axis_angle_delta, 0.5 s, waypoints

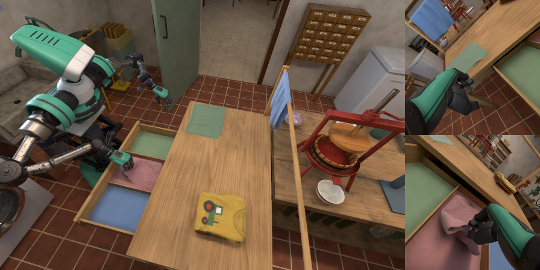R 434 -230 769, 16 0 -99, 99 0 16, 0, tips 16 36 125, 22 50 126, 4 50 127, -12 47 122, -28 49 109. L 495 197 883, 7 -1 -100, -99 9 -7, 31, tips 15 -24 125, 21 -69 126, 4 -70 125, -13 -70 122, -27 -72 109. Base. Camera 924 -701 1732, -11 64 -76, 97 22 5

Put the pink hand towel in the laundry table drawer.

right position: -2.9 -0.1 -2.9; rotation: -0.01 1.00 0.00 8.7; gripper: 0.0; thumb: 0.2 2.1 -0.8; index: -0.2 -1.2 -0.5; middle: 0.1 -0.8 -0.4; ring: 0.0 0.0 0.0; little: 0.0 0.0 0.0
left gripper: 3.1; thumb: 0.0 0.0 0.0; index: 0.0 0.0 0.0; middle: 0.0 0.0 0.0; ring: 0.0 0.0 0.0; little: 0.0 0.0 0.0
base: 0.0 0.0 0.0
